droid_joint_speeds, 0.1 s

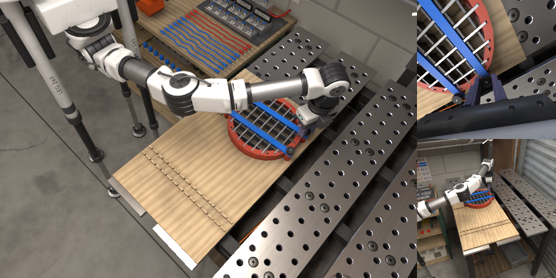R joints -8 100 -88 50 -84 99 -111, 798 371 65, 0 -1 -100, 18 98 -1, 24. Torso joints 639. Base. Camera 1029 -176 859, -41 32 -85, 60 80 1

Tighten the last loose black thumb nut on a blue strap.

[0.00, 0.02, -0.04, -0.01, 0.05, -0.02, 2.17, 1.00, 0.000, 0.000, 0.000, 0.00]
